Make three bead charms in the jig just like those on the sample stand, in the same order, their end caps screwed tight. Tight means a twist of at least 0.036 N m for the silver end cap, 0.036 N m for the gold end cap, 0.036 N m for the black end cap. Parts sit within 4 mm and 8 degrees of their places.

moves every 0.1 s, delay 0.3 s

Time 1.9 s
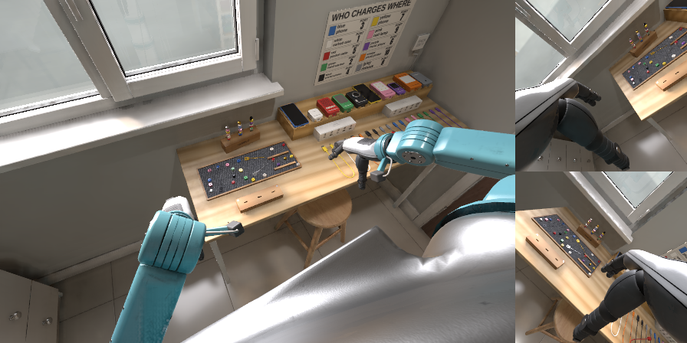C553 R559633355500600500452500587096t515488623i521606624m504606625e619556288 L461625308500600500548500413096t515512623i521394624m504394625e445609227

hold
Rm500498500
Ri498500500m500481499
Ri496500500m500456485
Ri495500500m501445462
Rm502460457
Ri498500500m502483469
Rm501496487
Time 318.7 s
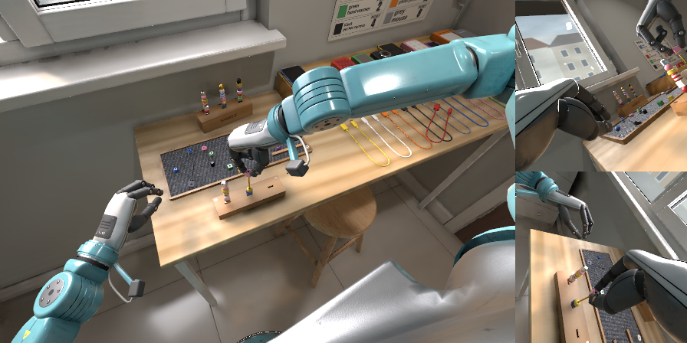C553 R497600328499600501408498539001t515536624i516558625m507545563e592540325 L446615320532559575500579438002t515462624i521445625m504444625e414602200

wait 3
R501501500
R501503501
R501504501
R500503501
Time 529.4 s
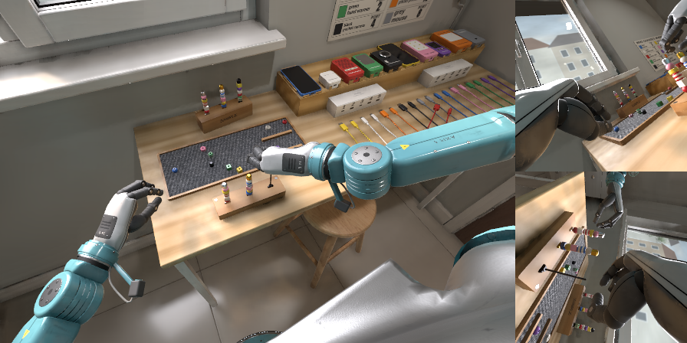C553 R506600341478557579402486483008t518531607i518563608m507544574e609550310 L446616320531559575500579438002t515462624i521445625m504444625e414602200

R482503513483501496500
R482503514483501496500
R482504514482500496500
R481504514482500496500
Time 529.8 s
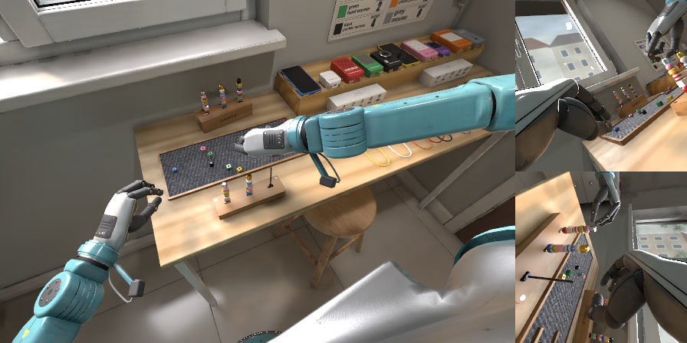C553 R500601346482573566402489486009t518530606i518564608m507544574e602548318 L446615320531559575500579438002t515462624i521445625m504444625e413602200

R478505513483501495500
R476506512483501495500
R475509511483500496500
R474512511483500496500
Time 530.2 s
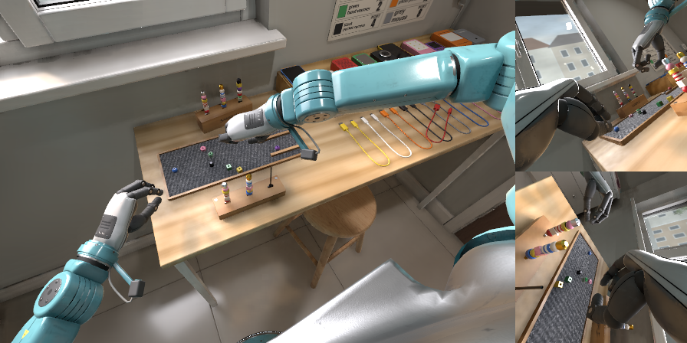C553 R493603351487588546401491489009t518530606i518564608m507544574e591543325 L446615320531559575500579438002t515462624i521445625m504444625e413602200

R473516511484501496500
R473518511484501496500
R475522510486501497500
R477524510489500497500
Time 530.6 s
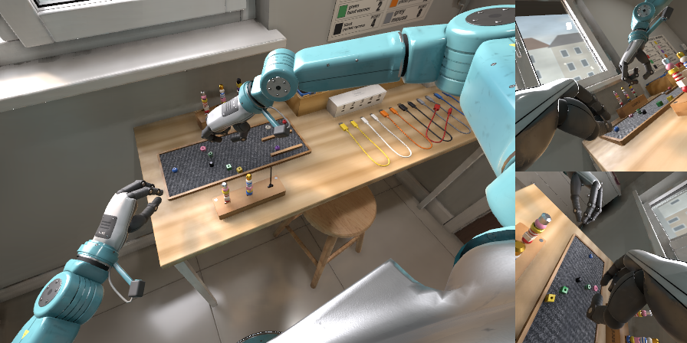C553 R481608356495598521400496491009t518530606i518564608m507544574e576541332 L446615320531559575500579438002t515462624i521445625m504444625e413602200

R484527507493500498500e469518499
R490526504496500499500
R496522503
R499514502
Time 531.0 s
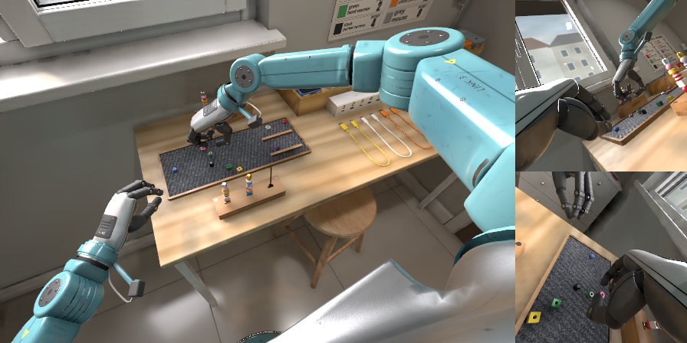C553 R472616359499600504400500492009t518530606i518564608m507544574e559548334 L446615320531559575500578438002t515462624i521445625m504444625e413601200

R500508501
hold
hold
hold
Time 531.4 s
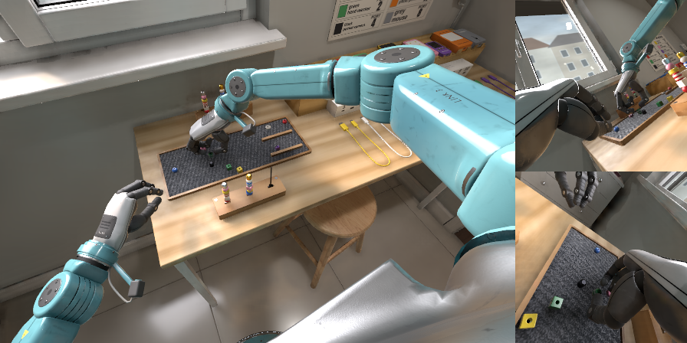C553 R470625360500600500400500492009t518530606i518564608m507544574e552553333 L446615320531559575500579438002t515462624i521445625m504444625e413601200

R500502502
R500504503
R500506502
R500505501
R500504501
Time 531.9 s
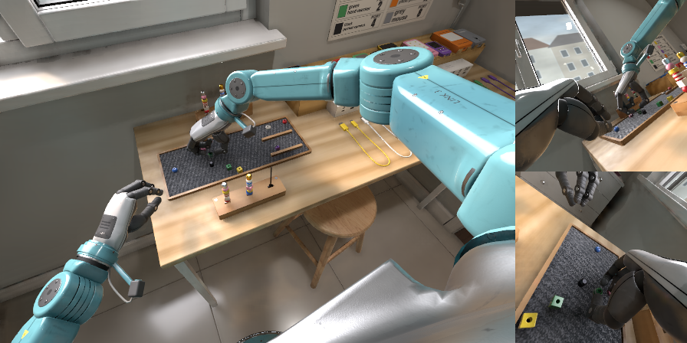C553 R469626360500600500400500492009t518530606i518564608m507544574e552554332 L446615320531559575500579438002t515462624i521445625m504444625e413601200

R500503500
hold
hold
hold
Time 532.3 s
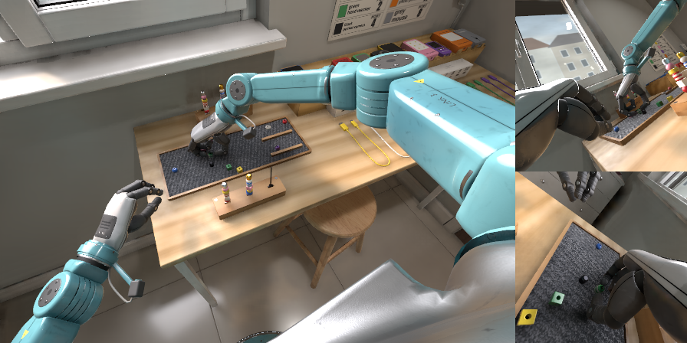C553 R469628361500600500400500492009t518530606i518564608m507544574e551556332 L446615320532559575500579438002t515462624i521445625m504444625e413601200

Rt500505500i501495500
hold
Ri501495500
Rt500502500i500495500
Rt500498499i500499499
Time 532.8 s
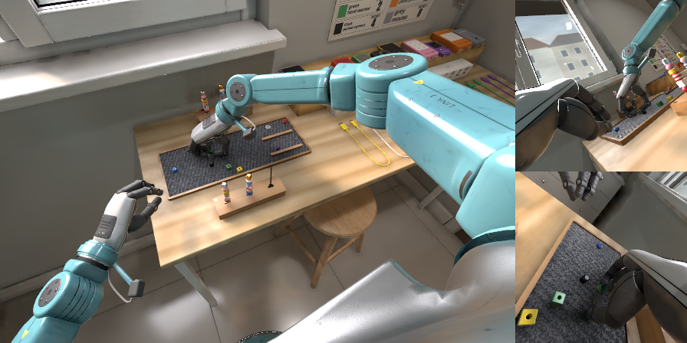C553 R469628361500600500400500492008t518531607i518563608m507544574e551556332 L446615320532559575500579438002t515462624i521445625m504444625e413601200

Rt500500498i500498498m500500499
Rm500500497
Rt500503499i500497499
Rm500500497
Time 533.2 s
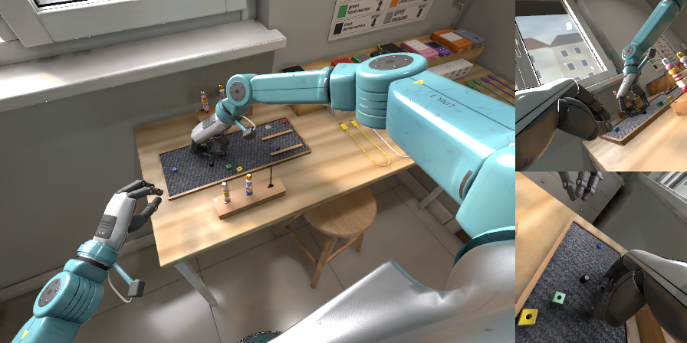C553 R469628361500600500400500492003t517533607i518559608m507544574e551556332 L446615320532559575500579438002t515462624i521445625m504444625e413601200

Rm500500497
Rt501503499m500500497
Ri501497499m500500497
R500497500m500500497
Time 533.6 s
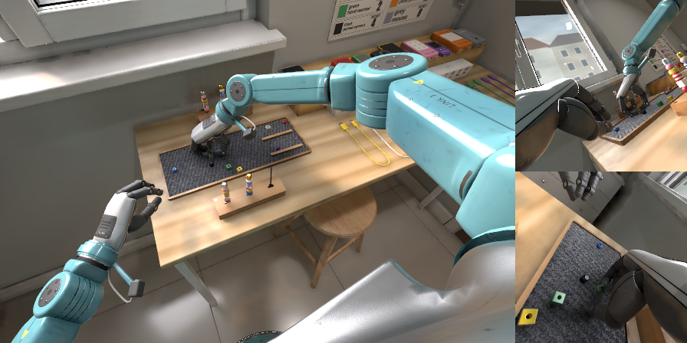C553 R469628361500600500400500492002t517534606i518558607m507544571e551556332 L446615320532559575500579438002t515462624i521445625m504444625e413601200

R500494500m500500497
R501491501
R501491500
R500490500
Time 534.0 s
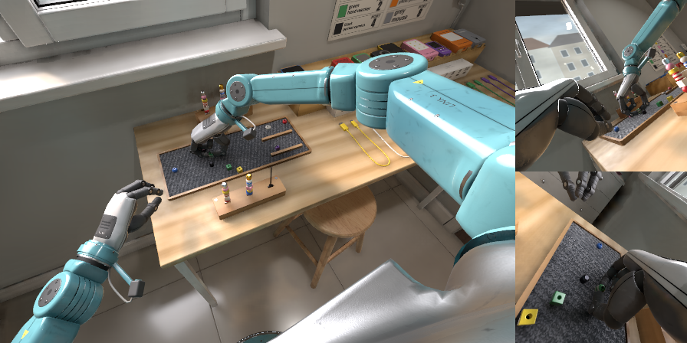C553 R469628361500600500400500492002t518534606i519558607m507544567e551556332 L446615320532559575500579438002t515462624i521445625m504444625e413601200

R500491500
hold
hold
hold
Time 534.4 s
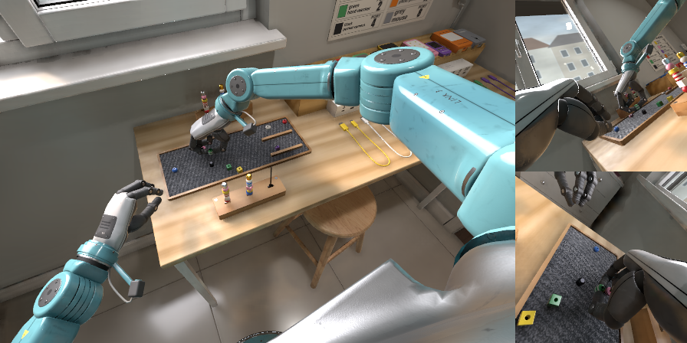C553 R470624361500600500400500492002t518534606i519558608m507544565e553554333 L446615320532559575500579438002t515462624i521445625m504444625e413601200

R502495498500501500500
R505490496500502500500
R510484494500503500500e516484503
R513480492499504500500
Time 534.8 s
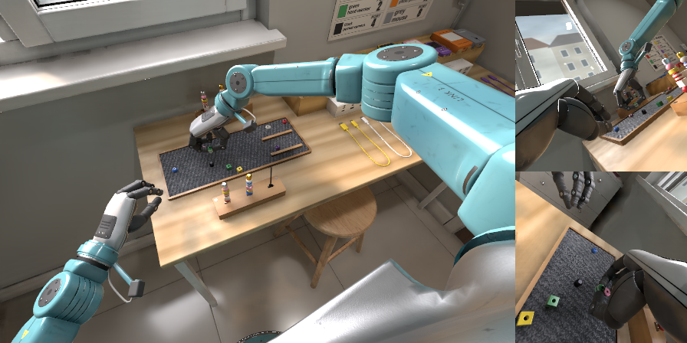C553 R470623361500600500400500492002t518534606i519558608m507544565e553553333 L446615320532559575500579438002t515462624i521445625m504444625e413601200

R517476489499506500500
R520474486500507500500
R524476484500507500500
R525480483499508500500
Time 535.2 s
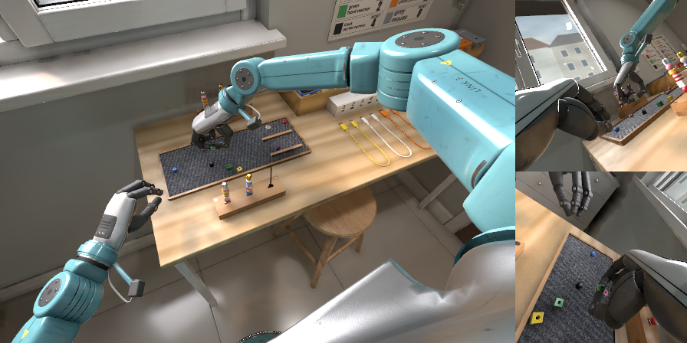C553 R473617358500600500400500496002t518534606i519558608m507544565e559547334 L446615320532559575500579438002t515462624i521445625m504444625e413601200

R527485483499509500500e532483493
R527488482500510500500
R528490481500511500500
R529491480499511500500
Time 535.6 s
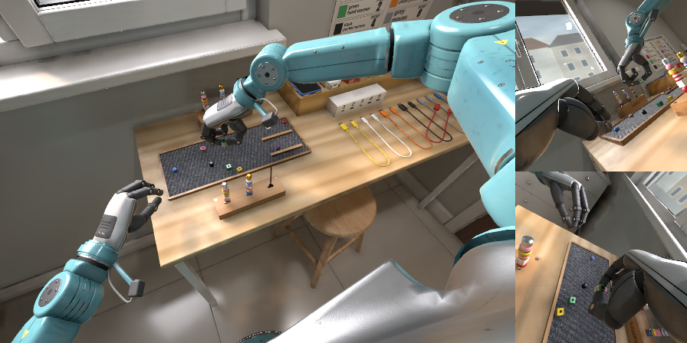C553 R483607352500600500400500507002t518534606i519558608m507544565e573539333 L446615320532559575500579438002t515462624i521445625m504444625e413602201

R530493480499510500500
R531496480499509499500
R528498482499508500500
R524500484499506500500
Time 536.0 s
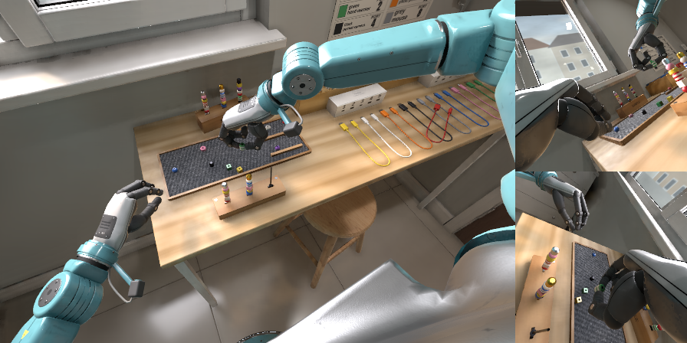C553 R494603344499600501402499522002t518534606i519558608m507544565e587535328 L446615320532559575500579438002t515462624i521445625m504444625e413601200

R518502488500504499500
R511503492500503499500
R505504496
R501505499
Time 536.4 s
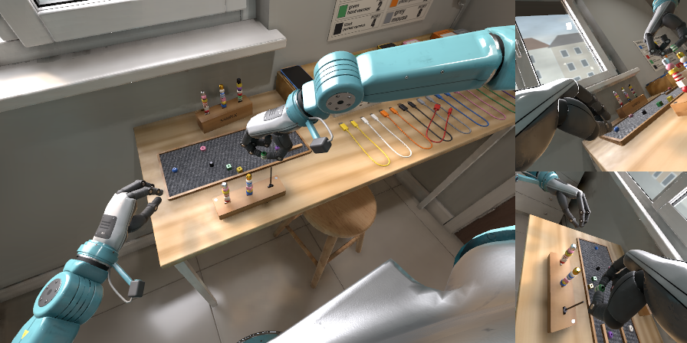C553 R506601337499600500406499533002t518534606i519558608m507544565e599536321 L446615320532559575500579438002t515462624i521445625m504444625e413601200

R499505501
R499504501
R500503500
hold
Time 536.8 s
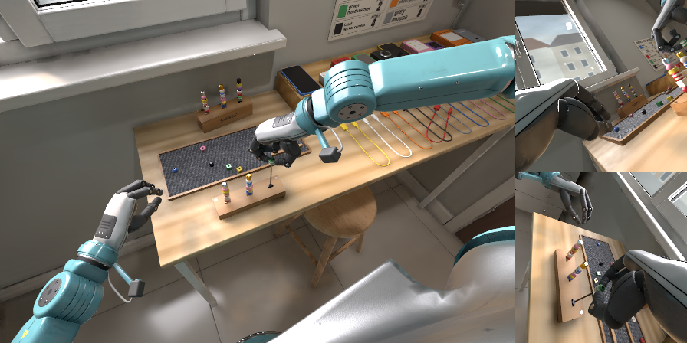C553 R509603335500600500407500536002t518534606i519558608m507544565e602537319 L446615320532559575500579438002t515462624i521445625m504444625e413601200

R500501500
hold
hold
hold
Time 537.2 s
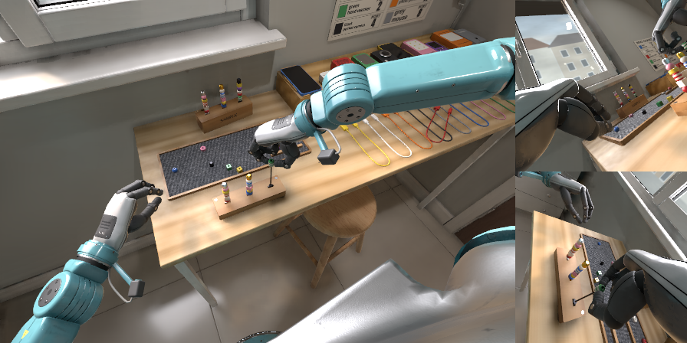C553 R509604335500600500407500536002t518534606i519558608m507544565e601537319 L446615320531559575500579438002t515462624i521445625m504444625e413601200

R500501500
R500503500
R501505500i500496498m500501499
R501507500
R500506500
R500505500
